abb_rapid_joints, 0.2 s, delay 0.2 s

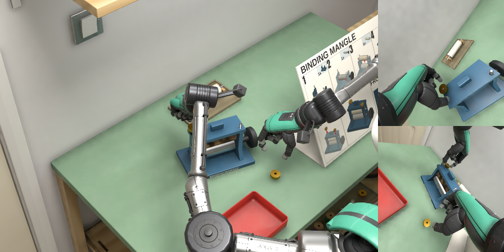R joints 114 32 -88 124 -115 82 -103, 454 23 923, 0 0 -100, 96 29 0, 26, tips 15 18 125, 16 75 126, 6 44 74, -10 40 66, -21 39 59. L joints 99 42 -68 89 73 -74 20, 641 138 956, 0 0 -100, -90 43 1, 28, tips 15 -17 125, 15 -76 125, 6 -44 74, -10 -40 66, -21 -39 59. Torso joints 153. Base. Camera -108 850 1967, 52 -49 -70, -68 -74 1
T_ROB_R: MoveAbsJ [113.6,32.0,-87.7,123.6,-115.4,82.1,-103.0], vmax, fine, tool0;
T_ROB_R: g_MoveTo 26.1;
T_ROB_R: Set_thumb [14.9,18.4,124.6];
T_ROB_R: Set_index [15.6,75.3,125.8];
T_ROB_R: Set_middle [6.0,43.8,74.0];
T_ROB_R: Set_ring [-9.6,39.9,66.0];
T_ROB_R: Set_little [-21.4,39.3,59.4];
T_ROB_L: MoveAbsJ [98.9,42.5,-67.7,89.5,73.4,-73.9,19.6], vmax, fine, tool0;
T_ROB_L: g_MoveTo 27.6;
T_ROB_L: Set_thumb [14.8,-17.3,124.8];
T_ROB_L: Set_index [15.3,-76.3,125.2];
T_ROB_L: Set_middle [6.4,-43.6,74.5];
T_ROB_L: Set_ring [-9.7,-39.8,66.4];
T_ROB_L: Set_little [-20.9,-39.0,59.3];
Set_torso [152.8];
Set_base [0.0,0.0,0.0];

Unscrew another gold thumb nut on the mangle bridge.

T_ROB_R: Set_thumb [15.0,18.8,124.6];
T_ROB_R: Set_index [15.6,75.2,125.8];
T_ROB_R: Set_middle [6.0,43.9,73.6];
T_ROB_R: Set_ring [-9.6,40.2,65.3];
T_ROB_R: Set_little [-21.0,39.3,59.2];
T_ROB_L: MoveAbsJ [98.6,42.6,-67.8,89.6,73.2,-73.6,19.7], vmax, fine, tool0;
T_ROB_L: g_MoveTo 27.7;
T_ROB_L: Set_thumb [14.7,-17.3,124.8];
T_ROB_L: Set_index [15.3,-76.5,125.2];
T_ROB_L: Set_middle [6.4,-43.6,74.8];
T_ROB_L: Set_ring [-9.9,-40.1,66.0];
T_ROB_L: Set_little [-21.5,-38.9,59.0];
Set_base [0.1,0.0,0.0];
